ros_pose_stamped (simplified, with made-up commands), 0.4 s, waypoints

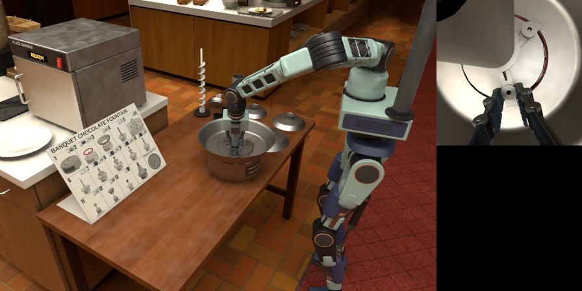R 467 168 139, 5 -21 -98, -96 -28 1, 23. Base. Camera 151 1313 923, 27 -80 -54, -95 -33 1
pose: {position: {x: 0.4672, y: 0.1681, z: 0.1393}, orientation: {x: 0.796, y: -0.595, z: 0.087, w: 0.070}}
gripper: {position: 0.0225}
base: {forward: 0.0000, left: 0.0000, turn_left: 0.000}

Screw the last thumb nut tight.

pose: {position: {x: 0.4670, y: 0.1681, z: 0.1393}, orientation: {x: 0.784, y: -0.611, z: 0.085, w: 0.072}}
gripper: {position: 0.0109}
base: {forward: 0.0001, left: 0.0001, turn_left: 0.000}
